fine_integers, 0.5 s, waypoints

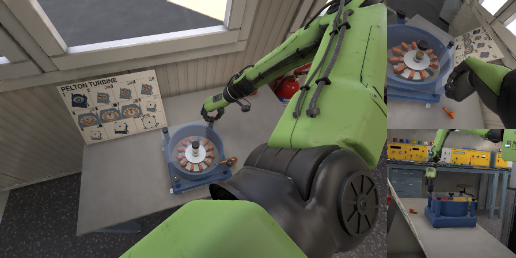R 401 -371 177, 1 -7 -100, 64 76 -4, 18, tips 15 31 124, 24 64 125, 6 64 126, -11 43 55. Base. Head -37 57. Camera 108 -43 764, 43 -33 -84, -61 -80 0
40096,-37119,17661,10641,29217,-919,1762,1497,3111,12392,2378,6386,12505,617,6360,12571,-1075,4276,5543,0,0,0,-6507,10005

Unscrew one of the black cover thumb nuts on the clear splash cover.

40090,-37028,17890,10601,29198,-946,2283,1491,2800,12422,2386,6712,12532,624,6718,12615,-1078,4279,5534,1,0,0,-6503,10004
